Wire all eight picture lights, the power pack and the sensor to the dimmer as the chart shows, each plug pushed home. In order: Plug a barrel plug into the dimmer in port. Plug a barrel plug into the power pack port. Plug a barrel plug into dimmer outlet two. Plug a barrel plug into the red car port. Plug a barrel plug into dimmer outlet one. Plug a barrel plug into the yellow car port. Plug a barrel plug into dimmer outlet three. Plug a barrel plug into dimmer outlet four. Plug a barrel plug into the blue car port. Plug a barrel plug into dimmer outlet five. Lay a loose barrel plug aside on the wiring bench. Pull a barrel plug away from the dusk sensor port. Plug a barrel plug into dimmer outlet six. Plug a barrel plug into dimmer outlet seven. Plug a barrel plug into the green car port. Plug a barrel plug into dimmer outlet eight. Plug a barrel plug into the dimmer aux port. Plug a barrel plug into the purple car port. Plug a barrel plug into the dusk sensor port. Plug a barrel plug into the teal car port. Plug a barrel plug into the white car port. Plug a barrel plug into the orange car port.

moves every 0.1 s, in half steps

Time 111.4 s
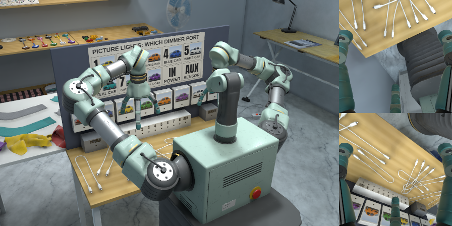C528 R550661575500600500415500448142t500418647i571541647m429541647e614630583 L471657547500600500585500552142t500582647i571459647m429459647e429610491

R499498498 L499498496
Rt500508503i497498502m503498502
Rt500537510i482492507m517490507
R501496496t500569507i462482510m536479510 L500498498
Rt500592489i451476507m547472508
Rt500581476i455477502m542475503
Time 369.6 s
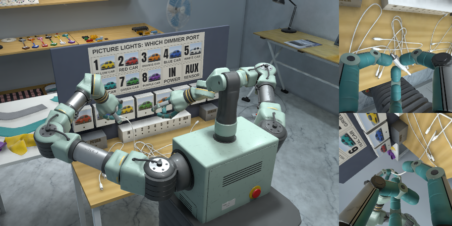C528 R486664573418551525499543410033t500528603i519511647m481511647e600630587 L445671567529584546544446571014t500516632i512493632m487493632e409640475

R472492477496500507500 L516500518512536491500
R472490479497500505500e466500504 L518500519512536491500
R472490479497500505500 L516502520512534491500
R470488477496500507500 L518502521513534489500
R470490477496500507500 L518504519511532488500
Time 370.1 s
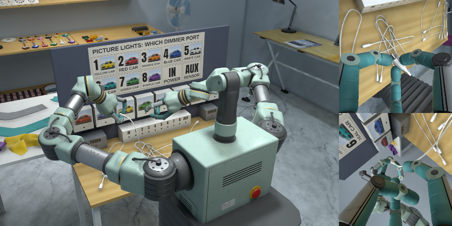C528 R479662568415547523497540408033t500528602i519511647m481511647e592630587 L449672572548577543557436551014t500516632i512493632m487493632e410645479

R472490479496500507500 L519504517511532486500
R475492482 L517504514509528488500
R481492483499500506500e475500500 L516504512506524491500
R490494490 L511500507503514495500
R497496493500500502500
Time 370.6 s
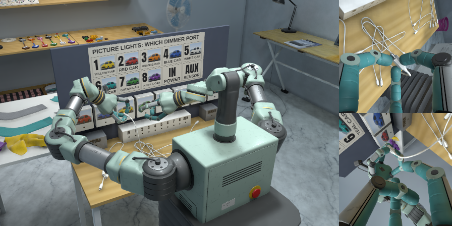C528 R475661565413545523495538408033t500528602i519511647m481511647e586630588 L452673575560571537560429537014t500516632i512493632m487493632e413649485

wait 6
R502498499
hold
hold
R502498499
hold
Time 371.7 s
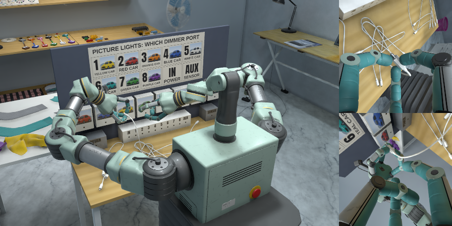C528 R475661565413545523496538408033t500528603i519511647m481511647e586630588 L452673575560570537560429537014t500516632i512493632m487493632e413649485

hold
R491502504
R479506510
R465514519
R456518523
R451520526
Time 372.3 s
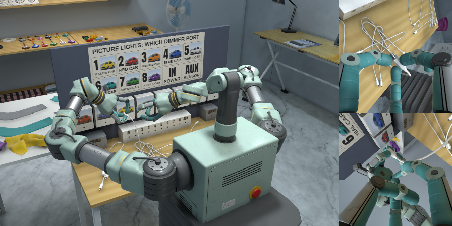C528 R469663568414545522496538408033t500528603i519511647m481511647e582633588 L452673575560570537560429537014t500516632i512493632m487493632e413649485

R451518524
R458516521e466516498
R465512517
R481506510
R493500503 L502496499
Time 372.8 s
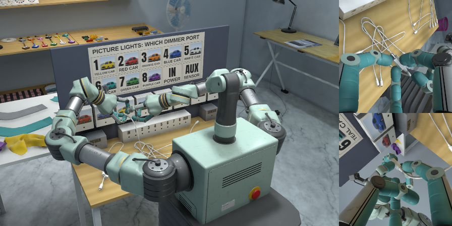C528 R460667573414545522496538408033t500528602i519511647m481511647e575637588 L452673575560570537560429537014t500516632i512493632m487493632e413650485

hold
hold
hold
R493502503
R487506505
R480510508
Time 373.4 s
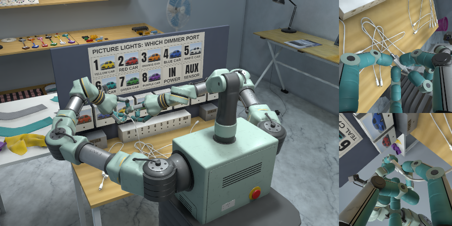C528 R458668574413545522496538408033t500528602i519511647m481511647e574637588 L452673575560570537560429537014t500516632i512493632m487493632e413650485

R482510506
R489506504
hold
R500498498
hold
hold
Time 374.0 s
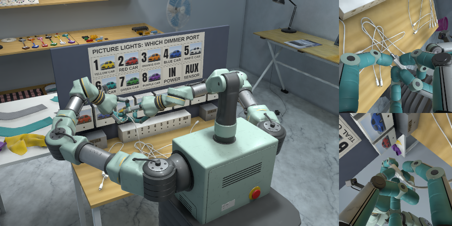C528 R456670575413545523496538408033t500528602i519511647m481511647e572639588 L452673575560570537560429537014t500516632i512493632m487493632e413650485

R502498500
R500498500
hold
hold
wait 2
Ri495497501m505497501
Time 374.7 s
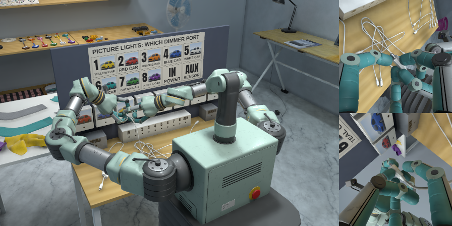C528 R455670575413545523496538408033t500528603i519511647m481511647e571639588 L452673575560570537560429537014t500516632i512493632m487493632e413650485

Lt500497498i500503499
hold
Ri495497500m505497500
Ri495497500m506497500
Ri494497499m506497499
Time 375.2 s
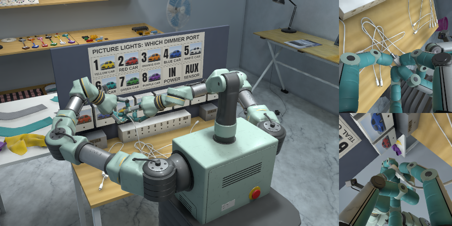C528 R455670575413545522496538408024t500528603i513507648m486508649e571639588 L452673575560570537560429537014t500516632i513493632m487493632e413650485

Ri494497499m506497499
Ri492496498m508496498
Ri492496497
Ri490496495
Ri489496495 Li498502498m501502499
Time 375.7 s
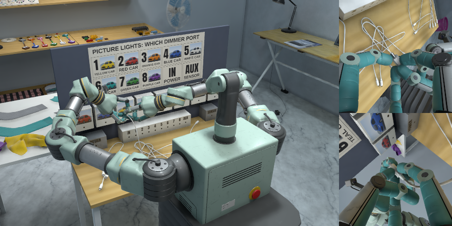C528 R455670575413545522496538408021t500528603i511505648m487506650e571639588 L452673576560570537560429537014t500516632i513493632m487493632e413650485

Ri488497495 Lm502503499
Rt500500499i488498494 Li497503498
Li498502499m501502499
Lt500499500i499501500m500501500
Lt500501500i501500500m499499500
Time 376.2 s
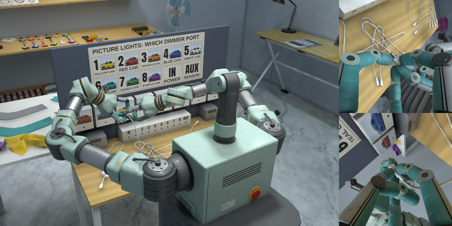C528 R455670575413545522496538408020t500528602i510505648m486506650e571639588 L452673575560570537560429537014t500516632i513493633m488493632e413650485

Lt500502500i502499500m497499500
Lt500504500i504498500m496498500
Lt500505500i504497500m495497500
Lt500505500i504497500m496497500
Lt500503500m497498500
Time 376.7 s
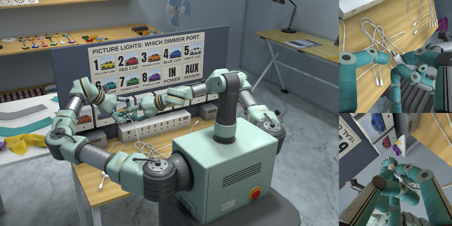C528 R455670575413545523495538408020t500528602i509504647m485506650e571639588 L452673575560570537560429537026t500522633i518490632m482490632e413650485

Lt500501500
hold
R502498499 Lt500499500
hold
hold
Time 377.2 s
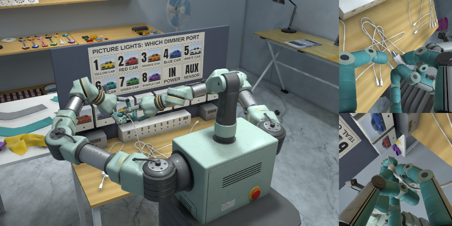C528 R455670575413545523496538408020t500528602i509504647m485506650e571639588 L452673575560570537560429537027t500522632i519489632m481489632e413650485

hold
hold
hold
hold
hold
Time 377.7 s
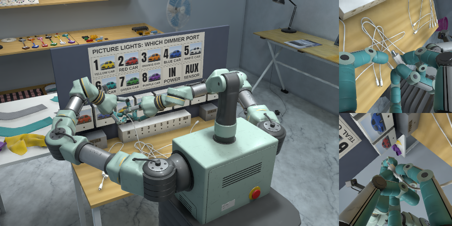C528 R455670575413545523496538408020t500528602i509504647m485506650e571639588 L452673575560570537560429537027t500522632i519489632m481489632e413650485

L504496499
hold
hold
hold
hold
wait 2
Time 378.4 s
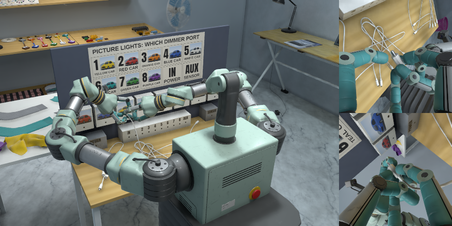C528 R455670575413545523496538408020t500528602i508504647m485506650e571639588 L452672575560570537560429537027t500522632i519489632m481489632e413650485

hold
hold
L499498504
L493498511
L487498520
L482496525
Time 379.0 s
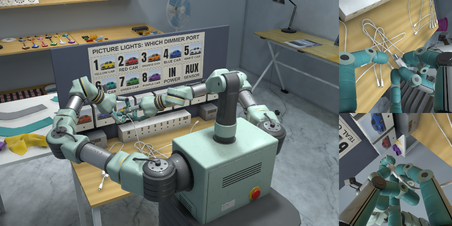C528 R455670575413545523496538408020t500528602i508504647m485506650e571639588 L451673577561570537560429537027t500522632i519489632m481489632e414649487

L477488521
L473480512
L473474502
L475472494
L478470491
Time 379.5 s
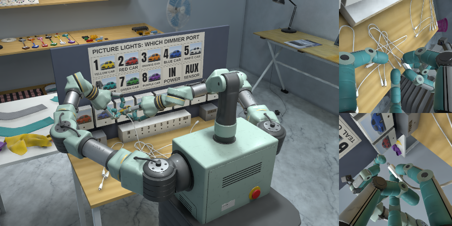C528 R455670575413545523496538408020t500528602i508504647m485506650e571639588 L445669580561570537560429537027t500522632i519489632m481489632e416646490

L478468489
L482472488
L486478491
L494486492
hold
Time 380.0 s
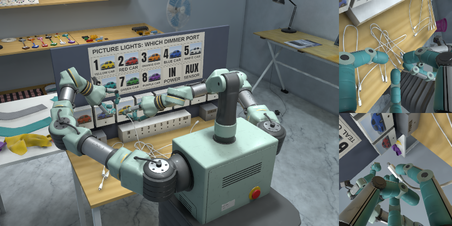C528 R455670575413545523496538408020t500528602i508504647m485506650e571639588 L440664578560570537560429537027t500522632i519489632m481489632e416642489

hold
hold
R504504501500500498500 L498498489499494504500
R504512501503500495500 L492498482496486507500
R503520503504498493500 L484496470493478513500
R503524505506498491500 L479498464489472514500
